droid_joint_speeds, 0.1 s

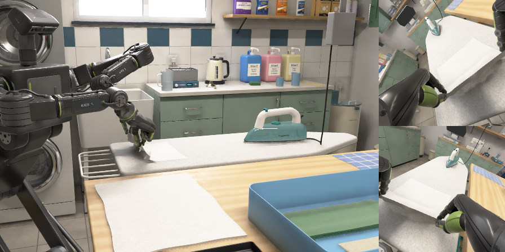R joints 88 23 -87 87 93 -52 19, 503 57 71, -22 19 -95, 65 76 0, 0, tips 15 37 126, 17 50 125, 7 45 63, -10 43 56, -22 42 51. L joints -65 147 67 134 81 -102 145, 362 176 71, -4 3 -100, -66 -75 0, 0, tips 11 -39 125, 18 -50 125, 6 -45 63, -10 -43 56, -22 -42 51. Torso joints 377. Camera 1248 -1046 462, -44 87 -24, 89 45 1

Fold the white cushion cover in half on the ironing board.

[0.00, 0.00, 0.00, 0.00, 0.00, 0.00, 0.00, 1.00, 0.000, 0.000, 0.000, 0.000, 0.000, 0.000, 0.000, 0.000, 0.000, 0.000, 0.000, 0.000, 0.000, 0.000, 0.000, 0.00, 0.00, 0.00, 0.00, 0.00, 0.00, 0.00, 1.00, 0.000, 0.000, 0.000, 0.000, 0.000, 0.000, 0.000, 0.000, 0.000, 0.000, 0.000, 0.000, 0.000, 0.000, 0.000, 0.000]
